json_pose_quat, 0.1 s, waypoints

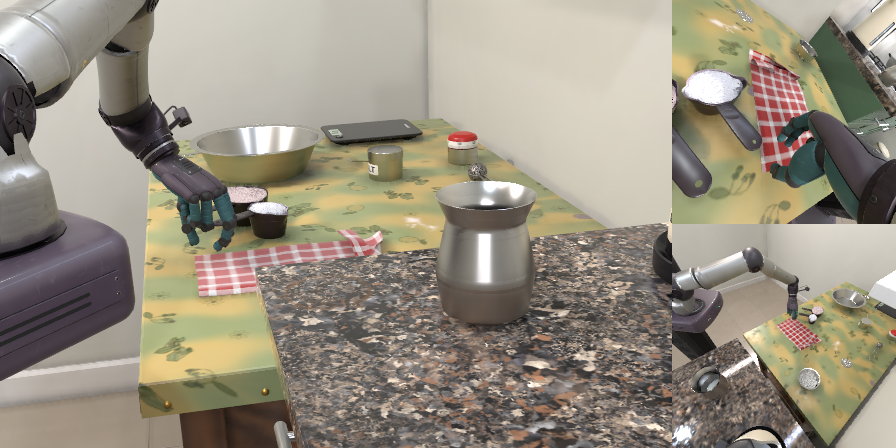R 590 252 35, 0 -1 -100, 14 -99 1, 34, tips 15 22 124, 24 71 125, 6 72 125, -10 40 66, -22 39 59. Camera -343 -652 483, 77 55 -32, 56 -82 -5
{"arm": {"position": [0.590, 0.252, 0.035], "rotation": [0.005, 0.998, 0.070, 0.001], "gripper": 0.034, "thumb": [0.015, 0.022, 0.124], "index": [0.024, 0.071, 0.125], "middle": [0.006, 0.072, 0.125], "ring": [-0.010, 0.040, 0.066], "little": [-0.022, 0.039, 0.059]}}

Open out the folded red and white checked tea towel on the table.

{"arm": {"position": [0.591, 0.252, 0.034], "rotation": [0.005, 0.997, 0.075, 0.000], "index": [0.023, 0.071, 0.126]}}
